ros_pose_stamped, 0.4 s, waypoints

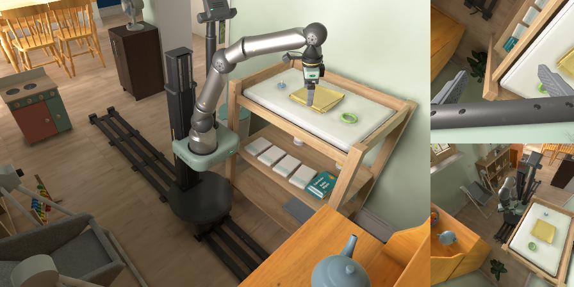R 485 161 1131, 6 12 -99, -65 76 5, 110. Base. Camera 971 -728 1689, -57 50 -65, 65 76 1
pose: {position: {x: 0.4848, y: 0.1611, z: 1.1307}, orientation: {x: -0.342, y: 0.937, z: 0.045, w: 0.047}}
gripper: {position: 0.1100}
base: {forward: 0.0000, left: 0.0000, turn_left: 0.000}

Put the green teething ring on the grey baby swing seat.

pose: {position: {x: 0.4801, y: 0.2854, z: 1.1225}, orientation: {x: -0.540, y: 0.835, z: 0.074, w: 0.076}}
